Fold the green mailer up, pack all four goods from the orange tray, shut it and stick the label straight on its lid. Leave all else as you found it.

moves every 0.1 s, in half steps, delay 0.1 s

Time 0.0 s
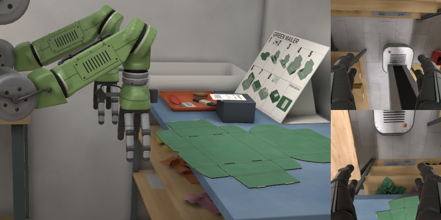C516 R487613557500600500480500598126t518426647i518574647m482574647r482426647e424575520 L465613624500600500520500402126t518574647i518426647m482426647r482574647e393576613

hold
R497494499 L497494499
R497480499e500482500 L497480499e500482500
R498468501e500468500 L500468500e500468500
R500464500e500464500 L500464500e500464500
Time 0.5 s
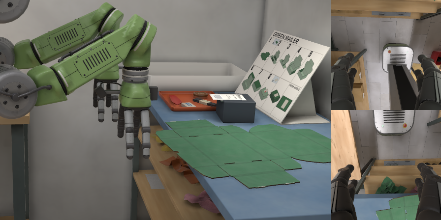C516 R487609557500600500480500598126t518426647i518574647m482574647r482426647e424572520 L465609624500600500520500402126t518574647i518426647m482426647r482574647e393572613

R499474498e500474500 L498474501e500474500
hold
R498498501
hold
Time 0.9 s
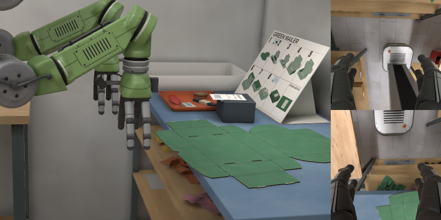C516 R487606557500600500480500598126t518426647i518574647m482574647r482426647e424569520 L465606624500600500520500402126t518574647i518426647m482426647r482574647e393569613

hold
hold
B501502500
B507511500
B515525500
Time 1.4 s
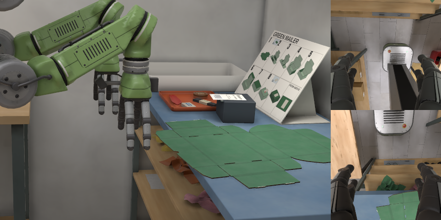C516 R487606557500600500480500598126t518426647i518574647m482574647r482426647e425569522 L465606624500600500520500402126t518574647i518426647m482426647r482574647e394569615

B523537501
L505506515 B528544501
B529546501
B526541501
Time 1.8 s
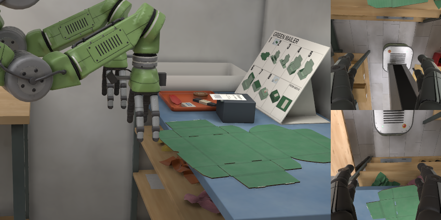C516 R495606578500600500480500598126t518426647i518574647m482574647r482426647e432569541 L472606645500600500520500402126t518574647i518426647m482426647r482574647e401569633

B519531501
B510516500
hold
hold
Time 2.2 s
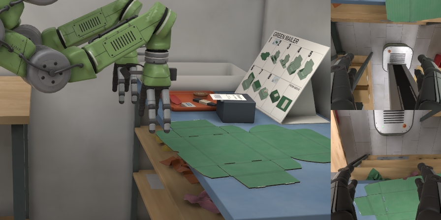C516 R498606587500600499480501598126t518426647i518574647m482574647r482426647e435569550 L476606654500600500520500402126t518574647i518426647m482426647r482574647e404569643

hold
hold
hold
hold
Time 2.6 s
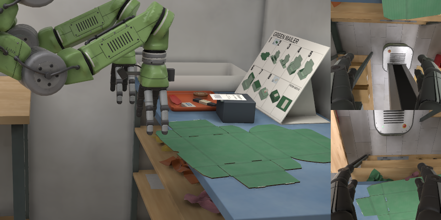C516 R498606586500600500480500598126t518426647i518574647m482574647r482426647e435569549 L475606653500600500520500402126t518574647i518426647m482426647r482574647e404569642

hold
hold
hold
R529502497503498495500 L525500499494470500500
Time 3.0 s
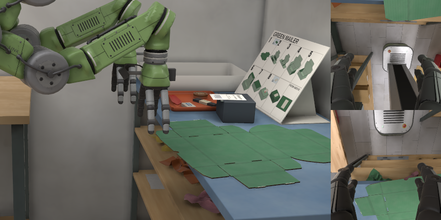C516 R498606586500600500480500598126t518426647i518574647m482574647r482426647e435569550 L476606653500600500520500402126t518574647i518426647m482426647r482574647e404569643

R562504504504496492500 L552504507486440502500
R581506506505496490500e553532523 L569506512484424503500e544504507
R582506508505496488500 L570508509484424503500
R579506505507494487500 L568506508484424503500
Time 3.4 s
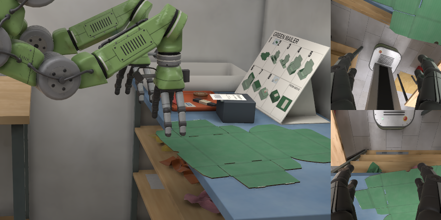C516 R513607587506600503477498597126t518426647i518574647m482574647r482426647e445574554 L488608654500599490563492423126t518574647i518426647m482426647r482574647e416570645

R576504503507494487500e544506513 L565502507484424501500e541516510
R574504502507496487500 L563502506484424501500
R575504504506496486500 L563502506484424501500
R576506503507496487500 L564506505484424501500
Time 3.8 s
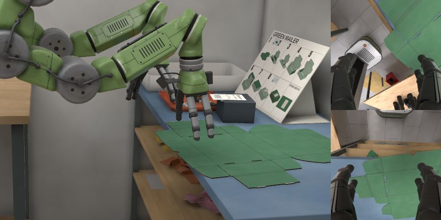C516 R529609589513599508473496596126t518426647i518574647m482574647r482426647e455575557 L502608656506598480594488468126t518574647i518426647m482426647r482574647e428573649

R579504505507494487500 L564506505484424501500
R579504505507494487500 L565506507484422501500
R576506503506496486500 L563504507484422501500
R575504504506496486500 L562504504485424500500
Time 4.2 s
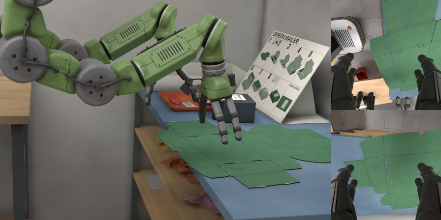C516 R546610590520597512469494595126t518426647i518574647m482574647r482426647e465576559 L516610657517595475597489524126t518574647i518426647m482426647r482574647e438581652

R575504504506496486500 L562504504485424500500
R576504503507496487500 L564504503483424499500
R576506503507496487500 L564504503483424499500
R576506503507496487500 L564504503484424501500
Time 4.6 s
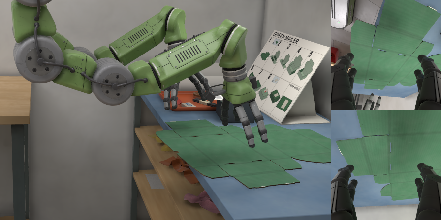C516 R562611591527595517466492594126t518426647i518574647m482574647r482426647e475575560 L530611658529593477570496571126t518574647i518426647m482426647r482574647e445586653

R576506503506494486500 L562504504485424500500
R576504503506494486500 L562506504485424500500
R570504503505496488500 L559504502485428500500
R544502501503498491500 L538502501489454499500
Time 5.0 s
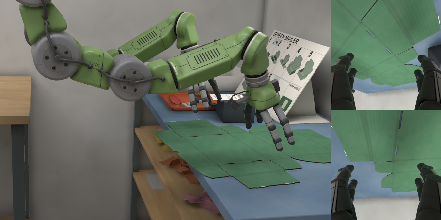C516 R578613592533592522462492592126t518426647i518574647m482574647r482426647e484571560 L544612660538591485524506597126t518574647i518426647m482426647r482574647e451586653

hold
R497498499
L494496500502500499500
hold
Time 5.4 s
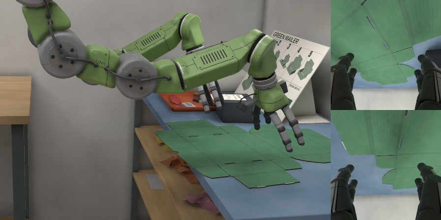C516 R581612592535591523461492592126t518426647i518574647m482574647r482426647e485571560 L545612660539591486516508598126t518574647i518426647m482426647r482574647e452586653

hold
R529534514499500504500 L524526509499500503500
R556564526500500508500 L546550519497500505500
R554572525500500508500 L551560524498502507500
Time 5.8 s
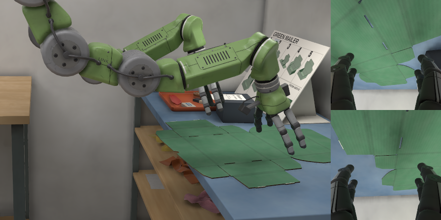C516 R586619595532592523461491592126t518426647i518574647m482574647r482426647e491567562 L550617662537592486516509598126t518574647i518426647m482426647r482574647e456585654

R534564515499500504500 L543558522500502506500
R506550505 L521548512
R484534495 L501538502
R464516486500502500500 L486526494
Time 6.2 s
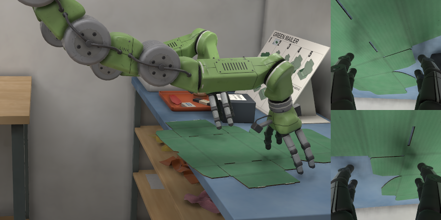C516 R590631597530593522462490592126t518426647i518574647m482574647r482426647e495565563 L556628665534593485517510598126t518574647i518426647m482426647r482574647e460583656

R454504479501504502500 L479518492
R444504474500506506500 L474510489500502500500
R436506470499510509500 L470506484501504502500
R430506465497512509500 L462502478500508508500
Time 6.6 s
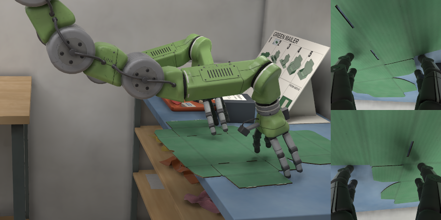C516 R579631592528594520466490593126t518425646i518574647m482574647r482426647e486573561 L551631663534593485518509598126t518575646i518426647m482426647r482574647e456586654

R428506466499514511500 L454502473502512512500
R430504465499512511500e455532485 L449502470502516512500
R435504468499512511500t502502501 L451500469502516512500t501498501
R448504474500510508500 L459500475501514510500
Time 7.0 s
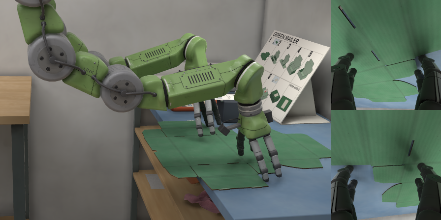C516 R566631585525596516475491596126t518425646i518574647m482574647r482426647e475580557 L541631657525595484527509596126t518575646i518426647m482426647r482574647e452588652

R460504481 L469500480500510506500
R476504489501504502500 L482500489
Lt500498501
L497500499
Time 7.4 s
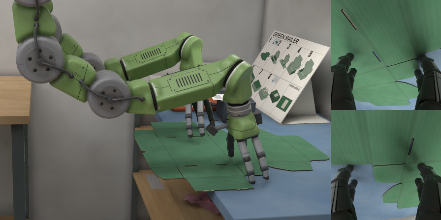C516 R561631582524596515478491597126t519426647i518574647m482574647r482426647e471582556 L537631654522596483531510595126t519575646i518426647m482426647r482574647e449589651

Lt500497501
R496498499501498502500t500504500i500497500m500497500r500503500 L499496498500502500500t500495500i500503500m500503500r500497500
R486470496499492503500t500509500i500492500m500492500r500508500 L505468496502510499500t500491500i500505500m500505500r500495500
R473442494496482501500t500512500i500488500m500488500r500512500 L512440490504520501500t500493500i500505500m500505500r500495500
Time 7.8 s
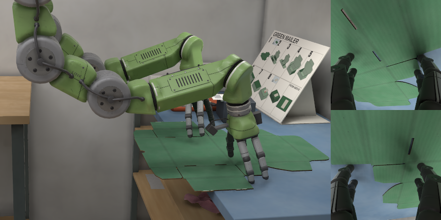C516 R560629582523596515476491597124t519430647i518570647m482570647r482430647e471582556 L537630654521596483534509594125t519570647i518429647m482429647r482571647e450588651

R444444488490464501500t500510500i500489500m500489500r500511500 L512448479509540503500i500504500m500504500r500496500
R414470481484448501500t500508500i500489500m500489500r500511500 L509480470515558508500t500498500i500504500m500504500r500496500
R399488477482440502500t500506500i500489500m500489500r500511500 L510498465517566507500i500504500m500504500r500496500
R395492479482438502500t500505500i500489500m500489500r500511500 L511502463519568507500t500498500
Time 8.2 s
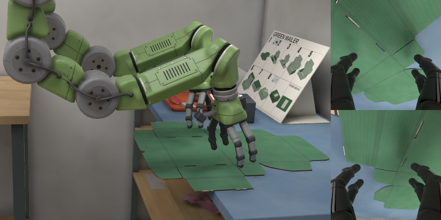C516 R544622578519597512446500584098t519442647i518556647m482556647r482444647e460583554 L540623649512598486565503576115t518565647i518434647m482434647r482566647e458582649

R395492479480436502500t500505500i500489500m500489500r500511500 L511502461519568507500t500494501i500512502m500512502r500488502
R397492480480436502500t500507500i500490500m500490500r500510500 L511502463519566507500t500501500i500501500m500501500r500499500
R399494486479438500500t500508500i500496500m500496500r500504500 L509502463516566505500t500495501i500510501m500510501r500490501
R403496497480440496500t500509500i500496500m500496500r500504500 L508504466516562505500t500502500i500495499m500495499r500505499
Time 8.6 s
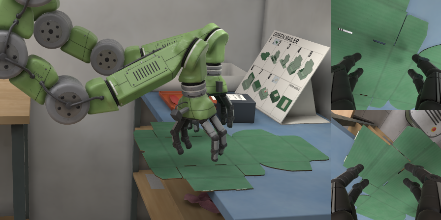C516 R524620574516599506415511552079t519450647i518545647m482545647r482455647e444586551 L542624641502600496593500537107t518563647i518440648m482440648r482560648e465576644

R412502519482444483500t500499500 L506520471511540503500t500501499
R421508542485448471500t500505500i500484498m500484498r500516498 L504540478504516501500
R427512554487448464500t500499500i500499500m500499500r500501500 L501552483i500497499m500497499r500503499
R430512558489448464500t500505500 L502550485
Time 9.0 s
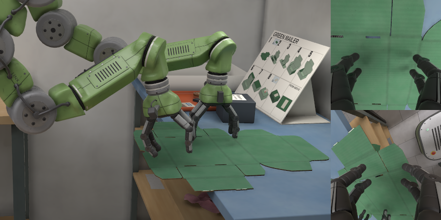C516 R507621581533594503406532515066t519454647i518536646m482536646r482464646e425592544 L543632636499600501598501519111t518564647i518437647m482437647r482563647e467575640

R431512555489450464500 L501532489
R436510549491452465500
R462506531495468477500
R487502512
